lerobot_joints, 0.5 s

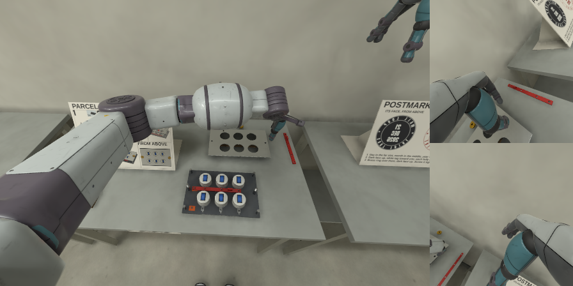R joints -1 121 18 103 -77 50 -152, 669 -465 492, 0 0 -100, 100 0 0, 119, tips 21 -14 152, 30 130 154, 6 130 155. L joints 85 11 -87 93 44 -68 56, 663 -245 124, -3 -1 -100, -85 52 2, 19, tips 21 -31 153, 23 -86 155, 9 -54 93. Torso joints 539. Base. Head 3 50. Camera 144 4 662, 64 3 -77, 4 -100 0
{"right_j1.pos": -1.4, "right_j2.pos": 121.3, "right_j3.pos": 18.3, "right_j4.pos": 103.3, "right_j5.pos": -77.0, "right_j6.pos": 50.0, "right_j7.pos": -152.4, "right_grip.pos": 100, "right_thumb_x.pos": 21.3, "right_thumb_y.pos": -13.6, "right_thumb_z.pos": 151.9, "right_index_x.pos": 30.0, "right_index_y.pos": 129.6, "right_index_z.pos": 153.6, "right_middle_x.pos": 5.7, "right_middle_y.pos": 130.3, "right_middle_z.pos": 154.5, "left_j1.pos": 85.4, "left_j2.pos": 10.9, "left_j3.pos": -86.7, "left_j4.pos": 93.0, "left_j5.pos": 43.7, "left_j6.pos": -67.7, "left_j7.pos": 55.9, "left_grip.pos": 16, "left_thumb_x.pos": 21.1, "left_thumb_y.pos": -30.7, "left_thumb_z.pos": 153.4, "left_index_x.pos": 22.7, "left_index_y.pos": -85.7, "left_index_z.pos": 154.5, "left_middle_x.pos": 8.8, "left_middle_y.pos": -54.1, "left_middle_z.pos": 93.0, "t1.pos": 538.6, "forward.pos": 0.0, "left.pos": 0.0, "turn_left.pos": 0.0, "pan.pos": 2.6, "tilt.pos": 50.0}

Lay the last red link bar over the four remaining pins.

{"right_j1.pos": -1.4, "right_j2.pos": 121.4, "right_j3.pos": 18.3, "right_j4.pos": 103.5, "right_j5.pos": -77.0, "right_j6.pos": 49.9, "right_j7.pos": -152.1, "right_grip.pos": 100, "right_thumb_x.pos": 21.2, "right_thumb_y.pos": -13.5, "right_thumb_z.pos": 151.9, "right_index_x.pos": 30.0, "right_index_y.pos": 129.5, "right_index_z.pos": 153.6, "right_middle_x.pos": 5.7, "right_middle_y.pos": 130.2, "right_middle_z.pos": 154.5, "left_j1.pos": 84.8, "left_j2.pos": -9.9, "left_j3.pos": -87.9, "left_j4.pos": 65.3, "left_j5.pos": 34.7, "left_j6.pos": -77.8, "left_j7.pos": 79.2, "left_grip.pos": 16, "left_thumb_x.pos": 21.2, "left_thumb_y.pos": -30.7, "left_thumb_z.pos": 153.4, "left_index_x.pos": 22.1, "left_index_y.pos": -85.1, "left_index_z.pos": 154.4, "left_middle_x.pos": 8.8, "left_middle_y.pos": -54.1, "left_middle_z.pos": 93.1, "t1.pos": 538.5, "forward.pos": 0.1, "left.pos": 0.0, "turn_left.pos": 0.0, "pan.pos": 2.5, "tilt.pos": 50.0}
